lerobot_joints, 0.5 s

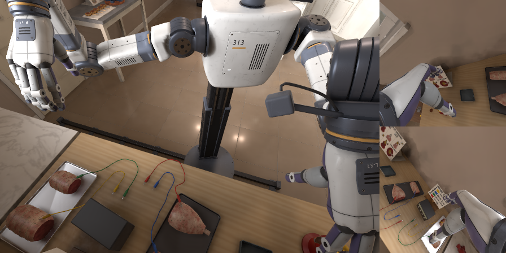R joints -3 76 63 114 89 -115 12, 330 -503 580, 0 0 -100, 100 0 0, 96, tips 15 -12 123, 21 106 124, 4 106 125, -13 107 122, -28 104 102. L joints 79 -8 -38 75 21 -113 43, 623 -51 540, 0 0 -100, -100 0 0, 96, tips 15 12 123, 21 -106 124, 4 -106 125, -13 -107 122, -28 -104 102. Torso joints 920. Base. Camera 669 -250 848, -61 6 -79, 8 100 1
{"right_j1.pos": -2.9, "right_j2.pos": 75.8, "right_j3.pos": 63.3, "right_j4.pos": 113.8, "right_j5.pos": 88.7, "right_j6.pos": -114.8, "right_j7.pos": 12.1, "right_grip.pos": 100, "right_thumb_x.pos": 14.9, "right_thumb_y.pos": -12.0, "right_thumb_z.pos": 123.1, "right_index_x.pos": 21.1, "right_index_y.pos": 105.6, "right_index_z.pos": 124.2, "right_middle_x.pos": 3.9, "right_middle_y.pos": 106.2, "right_middle_z.pos": 125.3, "right_ring_x.pos": -12.6, "right_ring_y.pos": 106.7, "right_ring_z.pos": 121.6, "right_little_x.pos": -28.1, "right_little_y.pos": 104.4, "right_little_z.pos": 102.2, "left_j1.pos": 79.2, "left_j2.pos": -8.2, "left_j3.pos": -38.0, "left_j4.pos": 75.3, "left_j5.pos": 21.0, "left_j6.pos": -112.8, "left_j7.pos": 42.7, "left_grip.pos": 100, "left_thumb_x.pos": 15.0, "left_thumb_y.pos": 12.0, "left_thumb_z.pos": 123.1, "left_index_x.pos": 21.1, "left_index_y.pos": -105.6, "left_index_z.pos": 124.2, "left_middle_x.pos": 4.0, "left_middle_y.pos": -106.2, "left_middle_z.pos": 125.3, "left_ring_x.pos": -12.6, "left_ring_y.pos": -106.9, "left_ring_z.pos": 121.5, "left_little_x.pos": -28.2, "left_little_y.pos": -104.4, "left_little_z.pos": 102.2, "t1.pos": 920.3, "forward.pos": 0.0, "left.pos": 0.0, "turn_left.pos": 0.0}

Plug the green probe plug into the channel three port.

{"right_j1.pos": -2.9, "right_j2.pos": 75.8, "right_j3.pos": 63.3, "right_j4.pos": 113.7, "right_j5.pos": 88.7, "right_j6.pos": -114.8, "right_j7.pos": 12.1, "right_grip.pos": 74, "right_thumb_x.pos": 14.9, "right_thumb_y.pos": -11.9, "right_thumb_z.pos": 123.1, "right_index_x.pos": 15.7, "right_index_y.pos": 105.7, "right_index_z.pos": 124.2, "right_middle_x.pos": 6.3, "right_middle_y.pos": 43.7, "right_middle_z.pos": 75.6, "right_ring_x.pos": -9.7, "right_ring_y.pos": 39.0, "right_ring_z.pos": 73.1, "right_little_x.pos": -20.6, "right_little_y.pos": 37.0, "right_little_z.pos": 71.0, "left_j1.pos": 79.2, "left_j2.pos": -8.2, "left_j3.pos": -38.0, "left_j4.pos": 75.2, "left_j5.pos": 21.0, "left_j6.pos": -112.9, "left_j7.pos": 42.8, "left_grip.pos": 100, "left_thumb_x.pos": 15.0, "left_thumb_y.pos": 12.0, "left_thumb_z.pos": 123.1, "left_index_x.pos": 21.1, "left_index_y.pos": -105.6, "left_index_z.pos": 124.2, "left_middle_x.pos": 4.0, "left_middle_y.pos": -106.2, "left_middle_z.pos": 125.3, "left_ring_x.pos": -12.6, "left_ring_y.pos": -106.9, "left_ring_z.pos": 121.5, "left_little_x.pos": -28.2, "left_little_y.pos": -104.4, "left_little_z.pos": 102.2, "t1.pos": 920.3, "forward.pos": 0.0, "left.pos": 0.0, "turn_left.pos": 0.0}
